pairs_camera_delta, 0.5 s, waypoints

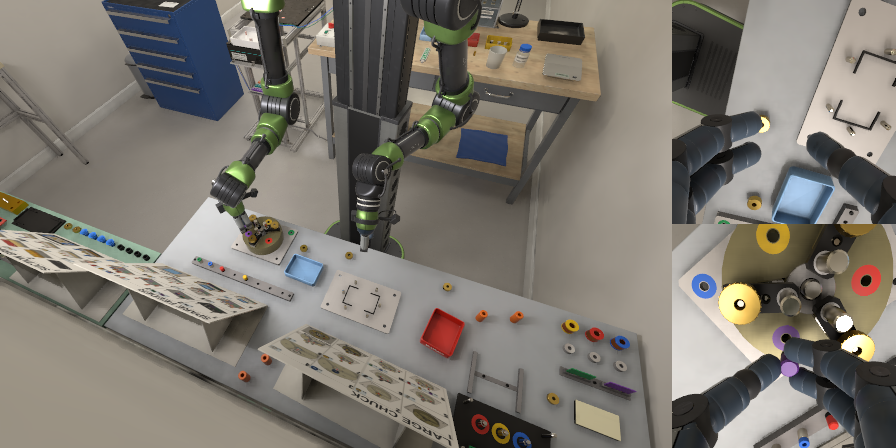R -309 5 1066, 8 61 79, 59 61 -53, 3, tips 0 -10 145, 12 9 146, -12 10 147. L 88 49 935, 5 57 82, -18 81 -56, 30, tips 0 24 145, 12 -23 146, -12 -22 147. Base. Camera 1808, -4 -58 -81

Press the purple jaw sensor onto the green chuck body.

R: position x=+2 y=+1 z=+4 rotation rx=+0.1 ry=+0.5 rz=+0.8 grip=-3 thumb thumb_x=+0 thumb_y=+4 thumb_z=-2 index index_x=+0 index_y=-2 index_z=-1 middle middle_x=+0 middle_y=-4 middle_z=-1 | L: position x=+0 y=+1 z=+0 rotation rx=-0.1 ry=+0.3 rz=+0.2 grip=+1 thumb thumb_x=+0 thumb_y=+0 thumb_z=+0 index index_x=+0 index_y=+0 index_z=+0 middle middle_x=+0 middle_y=+0 middle_z=+0 | base forward=+0 left=+0 turn_left=+0.0
